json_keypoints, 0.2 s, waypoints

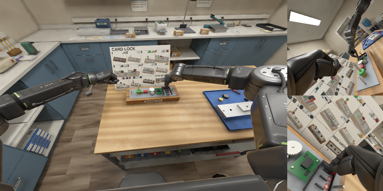R 636 -210 78, 0 0 -100, 100 1 0, 0, tips 12 36 104, 19 41 105, 5 42 105, -8 34 52, -17 33 47. L 596 107 171, 29 -62 -73, -24 69 -68, 0, tips 29 -54 85, 17 -35 54, 4 -34 54, -8 -32 49, -19 -32 46. Base. Head -5 48. Camera 133 -7 550, 66 -6 -75, -9 -100 0
{"right": {"points": [635.4, -209.6, 198.2, 625.5, -209.8, 78.2, 645.5, -209.6, 78.2], "thumb": [12.1, 36.5, 103.9], "index": [19.3, 41.4, 105.3], "middle": [5.0, 42.1, 104.6], "ring": [-8.2, 33.9, 52.1], "little": [-17.3, 32.8, 47.1]}, "left": {"points": [561.4, 180.9, 258.3, 594.0, 113.7, 163.9, 598.8, 99.9, 177.5], "thumb": [29.4, -54.5, 85.5], "index": [16.9, -34.7, 53.6], "middle": [4.4, -34.0, 53.7], "ring": [-8.2, -31.8, 49.2], "little": [-18.7, -31.7, 46.0]}, "base": [0.0, 0.0, 0.000], "head": [-0.086, 0.838]}

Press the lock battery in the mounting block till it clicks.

{"right": {"points": [635.6, -209.4, 195.5, 625.8, -209.6, 75.5, 645.8, -209.4, 75.5], "thumb": [13.6, 45.1, 101.0], "index": [18.0, 36.6, 103.7], "middle": [4.6, 38.7, 103.6], "ring": [-8.3, 34.0, 50.9], "little": [-17.3, 32.8, 45.2]}, "left": {"points": [561.2, 180.8, 258.4, 593.8, 113.6, 163.9, 598.7, 99.8, 177.6], "thumb": [29.0, -55.2, 85.4], "index": [16.9, -34.7, 53.4], "middle": [4.4, -34.0, 53.6], "ring": [-8.4, -32.0, 49.7], "little": [-18.3, -31.2, 45.9]}, "base": [0.1, 0.1, 0.000]}
